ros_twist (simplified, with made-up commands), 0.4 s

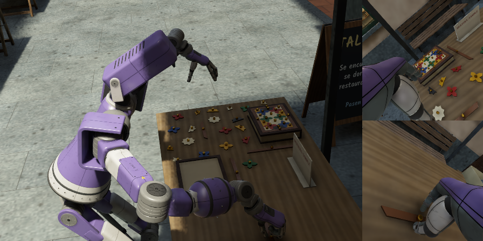R 604 -330 19, -1 0 -100, 99 -14 -1, 14, tips 15 27 124, 15 67 125, 6 44 74, -10 40 66. L 382 400 261, 0 0 -100, -100 0 0, 96, tips 15 12 123, 21 -106 124, 4 -106 125, -13 -107 122. Base. Camera 438 -1413 1135, -8 85 -51, 100 4 -9

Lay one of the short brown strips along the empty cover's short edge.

right_twist: {linear: {x: 0.000, y: 0.000, z: 0.000}, angular: {x: 0.00, y: 0.00, z: 0.00}}
right_gripper: {position: 0.006}
right_thumb: {thumb_x: -0.002, thumb_y: 0.009, thumb_z: 0.000}
right_index: {index_x: 0.000, index_y: -0.015, index_z: 0.000}
right_middle: {middle_x: 0.000, middle_y: 0.000, middle_z: 0.000}
right_ring: {ring_x: 0.000, ring_y: 0.000, ring_z: 0.000}
left_twist: {linear: {x: 0.000, y: 0.000, z: 0.000}, angular: {x: 0.00, y: 0.00, z: 0.00}}
left_gripper: {position: 0.096}
left_thumb: {thumb_x: 0.000, thumb_y: 0.000, thumb_z: 0.000}
left_index: {index_x: 0.000, index_y: 0.000, index_z: 0.000}
left_middle: {middle_x: 0.000, middle_y: 0.000, middle_z: 0.000}
left_ring: {ring_x: 0.000, ring_y: 0.000, ring_z: 0.000}
cmd_vel: {linear: {x: 0.000, y: 0.000}, angular: {z: 0.000}}
